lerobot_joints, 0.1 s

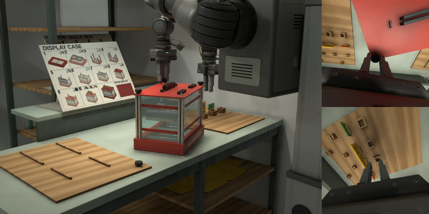R joints 100 24 -123 64 -68 21 41, 642 -318 147, 0 0 -100, -100 0 0, 20. L joints 106 -13 -117 50 -76 32 156, 608 -13 230, 0 0 -100, -4 100 0, 24. Torso joints 806. Base. Camera -587 957 454, 76 -61 -22, -63 -78 0
{"right_j1.pos": 100.4, "right_j2.pos": 24.3, "right_j3.pos": -123.2, "right_j4.pos": 64.0, "right_j5.pos": -67.6, "right_j6.pos": 20.9, "right_j7.pos": 41.2, "right_grip.pos": 18, "left_j1.pos": 105.9, "left_j2.pos": -13.4, "left_j3.pos": -117.3, "left_j4.pos": 49.9, "left_j5.pos": -75.7, "left_j6.pos": 31.8, "left_j7.pos": 156.0, "left_grip.pos": 22, "t1.pos": 806.3, "forward.pos": 0.0, "left.pos": 0.0, "turn_left.pos": 0.0}

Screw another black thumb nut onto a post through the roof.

{"right_j1.pos": 100.4, "right_j2.pos": 24.3, "right_j3.pos": -123.2, "right_j4.pos": 63.9, "right_j5.pos": -67.6, "right_j6.pos": 21.0, "right_j7.pos": 41.1, "right_grip.pos": 18, "left_j1.pos": 105.6, "left_j2.pos": -13.5, "left_j3.pos": -117.4, "left_j4.pos": 49.8, "left_j5.pos": -75.6, "left_j6.pos": 31.6, "left_j7.pos": 156.0, "left_grip.pos": 18, "t1.pos": 806.3, "forward.pos": 0.0, "left.pos": 0.0, "turn_left.pos": 0.0}
